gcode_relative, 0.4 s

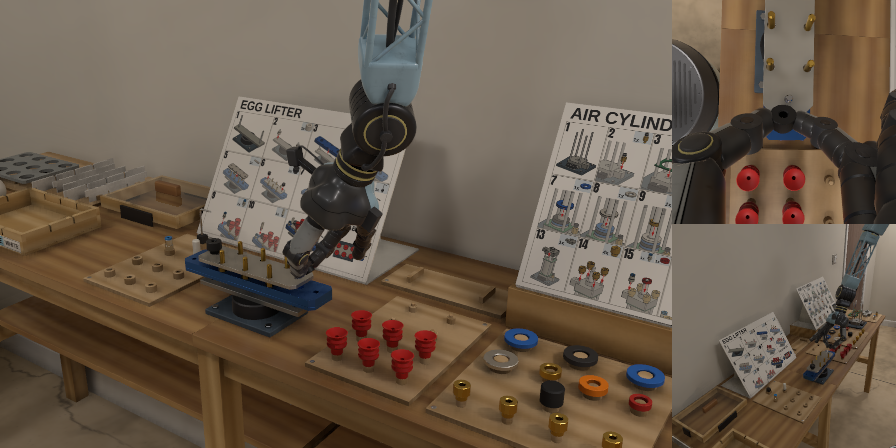R 594 -119 910, 7 48 -88, 100 -7 4, 13, tips 0 -20 176, 30 103 174, 0 16 178, -30 95 176. Base. Camera -279 -722 1381, 79 50 -36, 53 -85 -1

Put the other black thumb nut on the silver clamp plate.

G91 G1 X2.3 Y3.8 Z2.0 A13.4 B-0.5 C-0.1 S0.3
